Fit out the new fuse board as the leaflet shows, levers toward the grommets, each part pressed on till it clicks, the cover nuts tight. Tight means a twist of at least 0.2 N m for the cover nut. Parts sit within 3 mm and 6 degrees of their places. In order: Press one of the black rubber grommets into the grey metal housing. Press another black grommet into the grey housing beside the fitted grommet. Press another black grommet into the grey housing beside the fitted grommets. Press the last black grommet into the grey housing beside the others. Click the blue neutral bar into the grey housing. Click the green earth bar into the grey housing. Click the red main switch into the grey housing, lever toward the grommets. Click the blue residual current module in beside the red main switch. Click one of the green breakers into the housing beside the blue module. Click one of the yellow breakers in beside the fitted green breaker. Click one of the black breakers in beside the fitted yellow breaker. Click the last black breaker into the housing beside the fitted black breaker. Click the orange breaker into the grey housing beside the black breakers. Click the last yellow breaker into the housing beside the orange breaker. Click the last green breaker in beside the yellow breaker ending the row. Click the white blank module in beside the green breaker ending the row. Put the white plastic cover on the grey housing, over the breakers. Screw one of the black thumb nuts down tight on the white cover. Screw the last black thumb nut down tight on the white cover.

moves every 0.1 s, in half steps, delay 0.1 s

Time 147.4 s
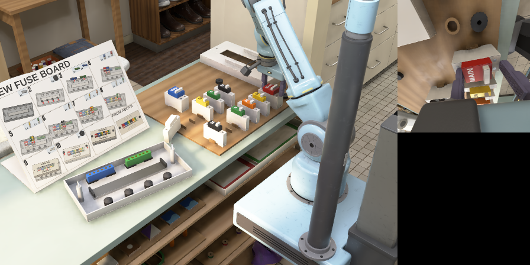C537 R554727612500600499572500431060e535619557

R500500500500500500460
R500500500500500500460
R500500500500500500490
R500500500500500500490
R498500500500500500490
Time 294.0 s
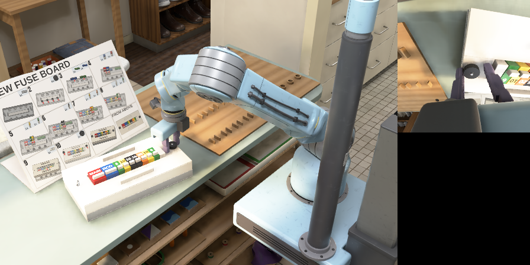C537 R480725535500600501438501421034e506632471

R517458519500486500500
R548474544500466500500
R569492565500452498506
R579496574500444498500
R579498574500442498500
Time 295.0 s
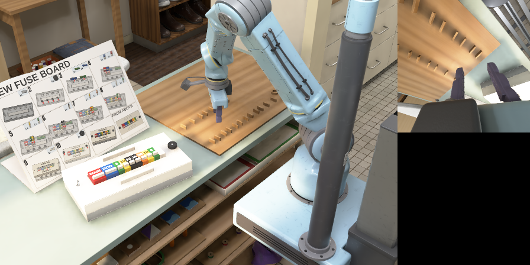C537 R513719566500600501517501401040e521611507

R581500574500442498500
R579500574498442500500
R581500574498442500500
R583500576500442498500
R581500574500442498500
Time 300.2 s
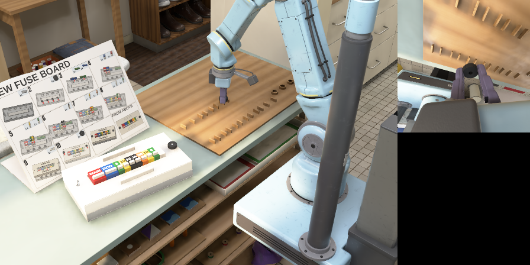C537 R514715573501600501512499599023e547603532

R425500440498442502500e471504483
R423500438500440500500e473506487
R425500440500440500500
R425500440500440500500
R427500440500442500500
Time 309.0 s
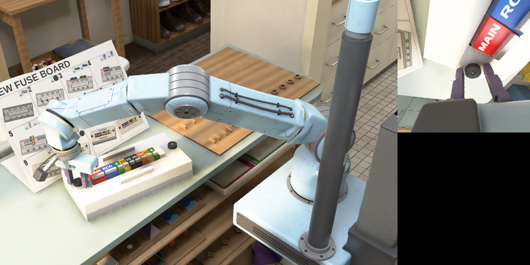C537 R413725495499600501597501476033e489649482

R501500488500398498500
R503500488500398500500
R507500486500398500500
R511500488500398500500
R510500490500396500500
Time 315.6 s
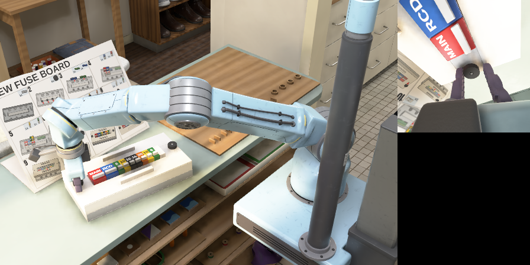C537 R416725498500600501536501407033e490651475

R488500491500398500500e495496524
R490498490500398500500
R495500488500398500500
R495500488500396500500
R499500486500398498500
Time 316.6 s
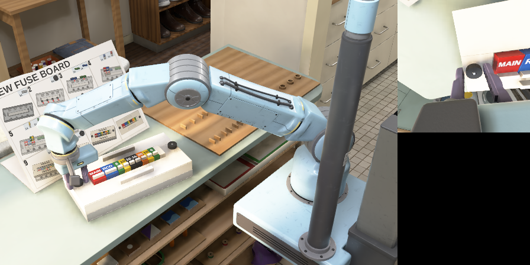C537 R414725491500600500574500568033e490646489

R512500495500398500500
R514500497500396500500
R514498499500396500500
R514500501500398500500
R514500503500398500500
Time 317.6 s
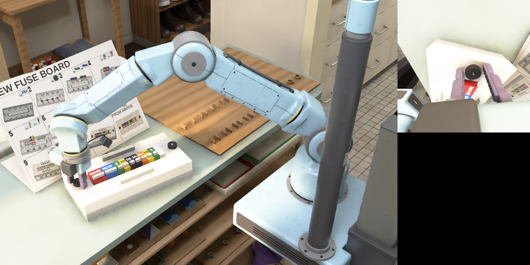C537 R421725492500600501409499542033e492639505

R501500512500418500500e501500522
R502500508500440500500
R498500502500468500500
R494502502500492500467
R494500500500500500500
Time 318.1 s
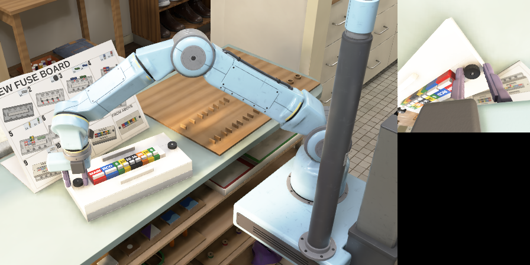C537 R420725494500600501401500487033e492640511

hold
R498500500
hold
hold
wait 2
R498500498500522500500
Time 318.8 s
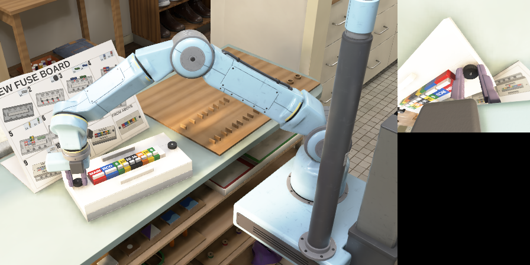C537 R420725494500600501401500488023e492640511

R498500496500548500500
R496500492500574500500
R494500490500594500500
R492500490500604500500
R492500492500606500500
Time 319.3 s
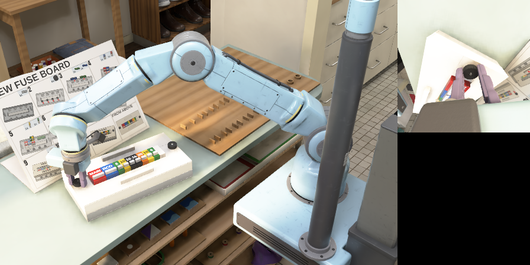C537 R420725493500600501407500537023e492640506

R490500494500606500500
R490500494500606500500
R490500496500604500500
R490502498500604500500
R490502500500604500500
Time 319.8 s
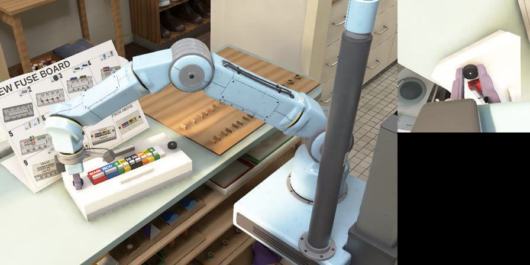C537 R418725492500600501481499598023e491641497

R490502500500602500500
R490502502500602500500
R492502504500604500500
R494502504500604500500
R494502506500604500500
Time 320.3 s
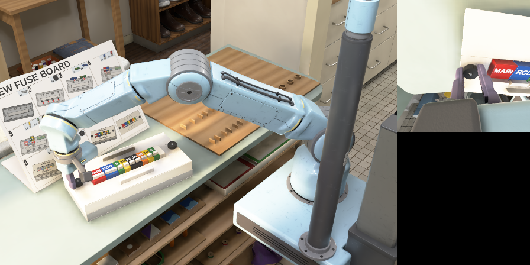C537 R415725493500600501571499571023e490645490

R496502506500604500500e498516468
R498502506500606500500
R500502506500604502500
R502502504500602502500
R504502504500604502500
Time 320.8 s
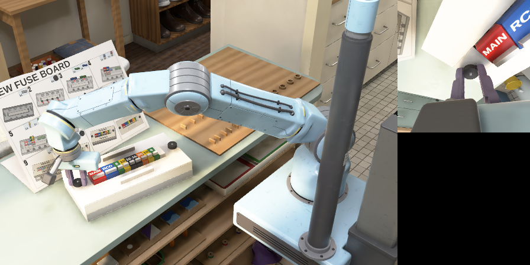C537 R414725495500600501598500481023e490648483

R504502502500604502500
R506502500500606502500
R506502498500600502500
R504502498500582502500
R502502496500558502500
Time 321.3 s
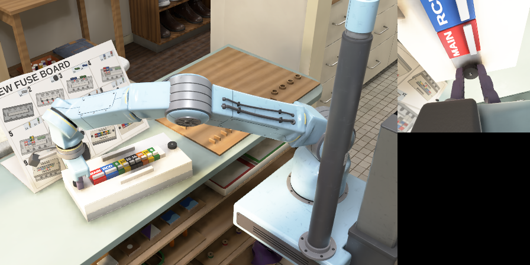C537 R416725497500600501539501408023e490651476

R500502496500532502500
hold
hold
R496502494500500500514
R496502494500500500510
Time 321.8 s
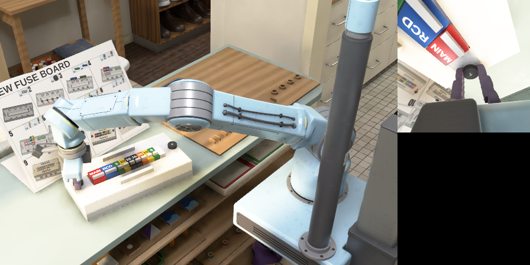C537 R417725498500600501512501401023e491652473

hold
R498502494
hold
R498502498
R498502502498494502500
R496502502498476502500
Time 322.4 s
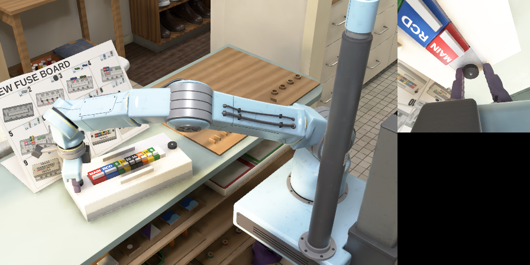C537 R417725498500600501512501401033e491652473

R494500502500454500500
R490500498500428500500
R488500493500408500500
R490500494500398500500
R490500492500394500500
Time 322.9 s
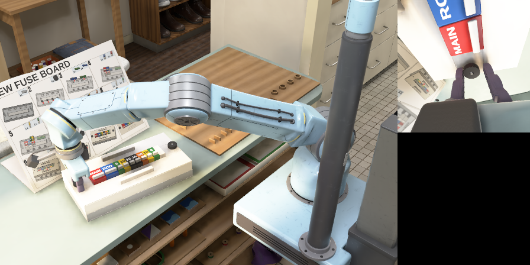C537 R415725497500600501559501419033e490650478

R493500488500396500500e497496520
R495500486500398500500
R499500486500396500500
R501500488502398500500
R505500486502396500500
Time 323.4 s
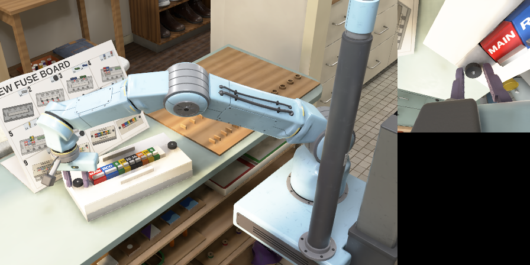C537 R413725494499600500600501505033e489648485

R507500486500398498500
R508498490500396498500
R510498492500396500500
R512500493500398500500
R512500495500396500500
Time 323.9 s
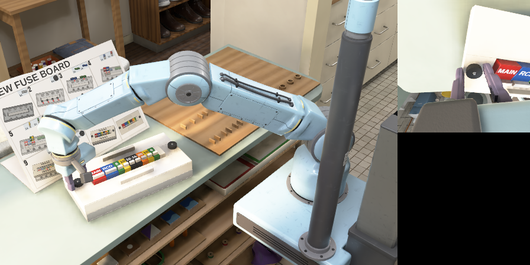C537 R415725491500600501551499586033e490645491

R514500499500396500500
R514500503500398500500
R514500505500398500500
R514500507500398500500
R512498509500398500500
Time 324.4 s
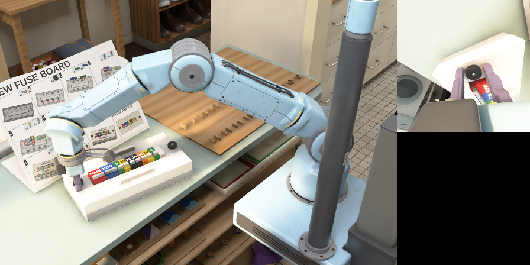C537 R419725491500600501457499590033e492641499

R510500510500396500500
R505500512500396500500
R505500512500402500500
R503500512498418500500
R500500508498440500500
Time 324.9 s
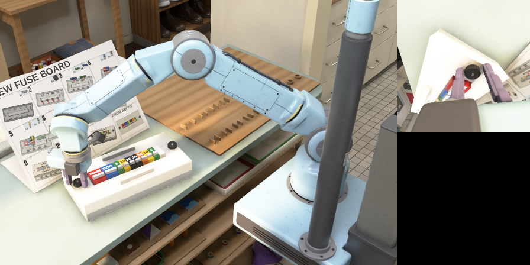C537 R421725493500600501401500516033e492639508

R496500504500468500500
R494500500500490500467
R496500500
hold
hold
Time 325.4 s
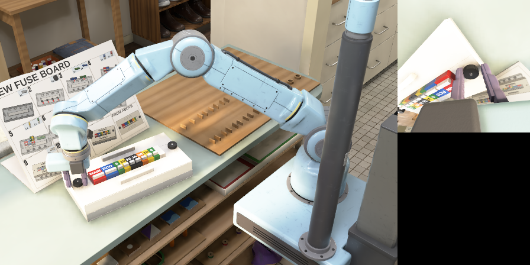C537 R420725494500600501401500487025e492641511

hold
hold
hold
hold
R498502498500522500500
R496502496500548500500
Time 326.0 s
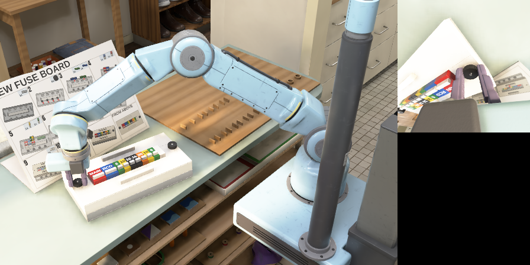C537 R420725494500600500401500487023e492641511

R496502494500576500500
R494502492500594500500
R492502492500604500500e500500458
R492502492500606500500
R490502494500606498500
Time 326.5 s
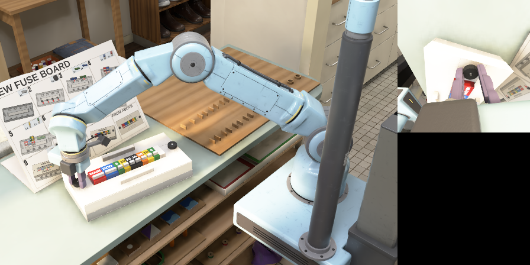C537 R419725492499600500417499555023e492640504

R490502494500604498500
R490502496500606500500
R490502498500608500500
R490502500500606500500
R490502500500604500500
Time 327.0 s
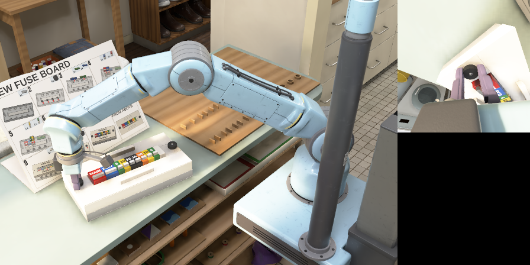C537 R417725492499600501502499600023e491642495

R492502502500604500500
R492502504500606500500
R494504504498606500500
R496504504498604500500
R498504504498604500500
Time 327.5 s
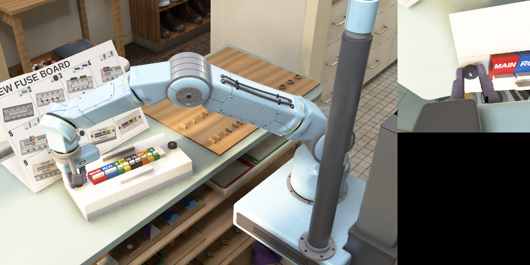C537 R415725493500600501585500553023e490645488

R498504504498606500500
R500504504500604500500
R502504504500604500500
R504504502500606502500
R504504500500602502500e502514464
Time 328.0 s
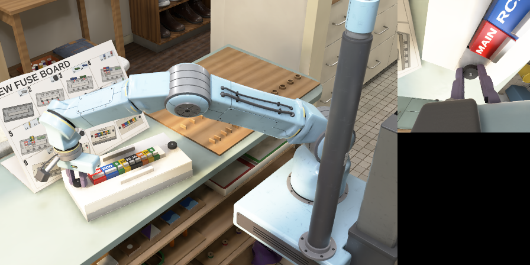C537 R415725496500600501591500458023e490648482

R502504498500584502500
R500504496500562502500
R498504496500534502500
hold
hold
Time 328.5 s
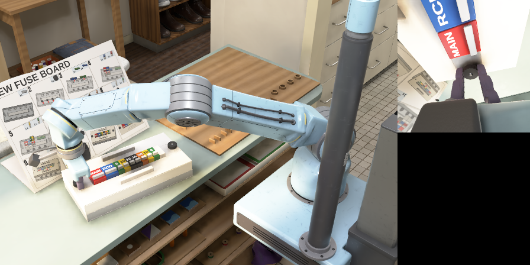C537 R416725497500600501547501412023e490651476

R496504494500502502514
R496504494500502502511
hold
hold
hold
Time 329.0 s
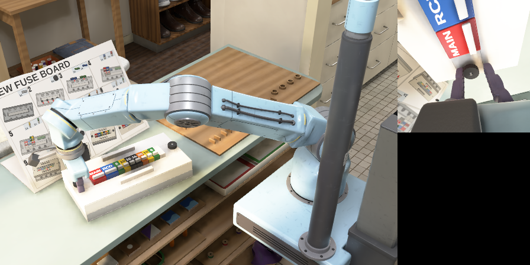C537 R416725497500600501545501411034e490651476

R498502498
R498496500
R498472500
R500444500
R508424500
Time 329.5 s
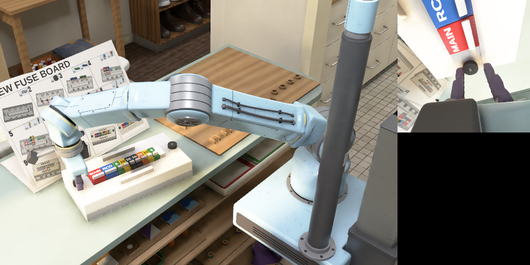C537 R415721497500600501545501411034e491650476

R520418501500500500538
R538414500
R556416499
R568424497
R572430499
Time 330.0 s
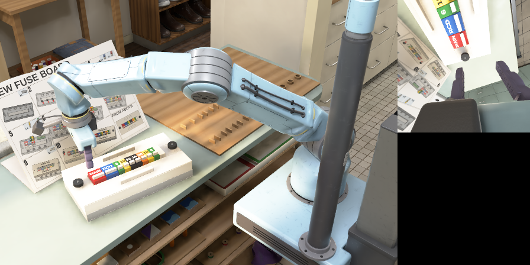C537 R425699497499600501545501411061e500635476

R564442499
R548458498
R526480499
R508494498
hold
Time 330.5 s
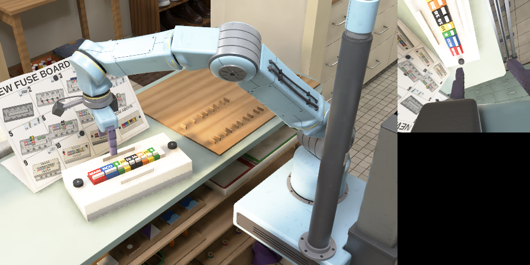C537 R438688497499600501545501411072e514621475

hold
hold
hold
hold
hold
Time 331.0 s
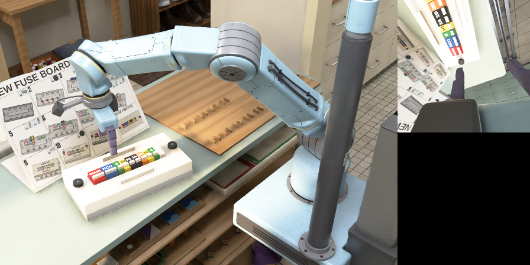C537 R438688497499600501545501411072e514621475

hold
hold
hold
hold
hold
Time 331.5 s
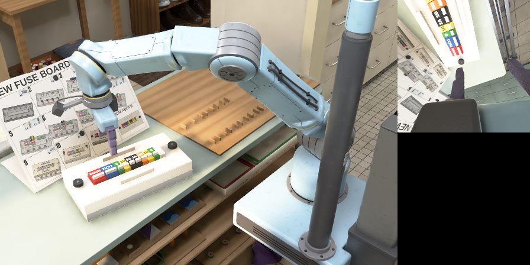C537 R438688497500600501545501411072e514622475

done
